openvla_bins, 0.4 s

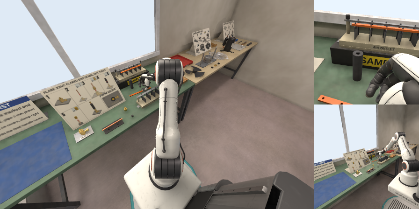R -149 -147 978, -45 75 49, -52 -67 54, 12, tips 24 43 155, 25 90 157, 9 62 105, -14 57 94, -30 56 85. Base. Head -41 48. Camera 669, 0 -67 -75

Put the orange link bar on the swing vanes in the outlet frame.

127 134 136 127 127 126 23 128 128 128 128 128 128 128 128 128 128 128 128 128 128 128 128 128 128 128 128
